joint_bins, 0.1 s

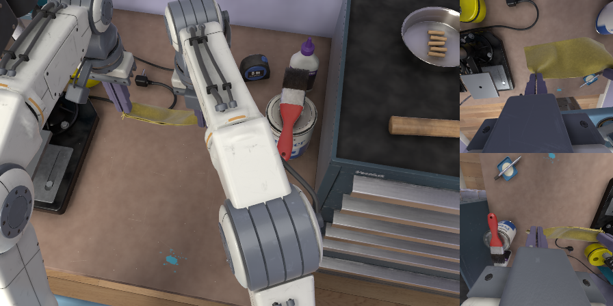R joints -28 24 74 0 83 -152, 685 29 237, 0 0 -100, 1 100 0, 2. L joints 0 15 88 0 78 -1, 690 182 236, 0 0 -100, -2 -100 0, 2. Torso joints 556. Camera 294 -100 924, 44 10 -89, 19 -98 -1

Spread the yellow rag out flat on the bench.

128 131 122 128 132 127 9 129 129 124 128 131 129 10 128
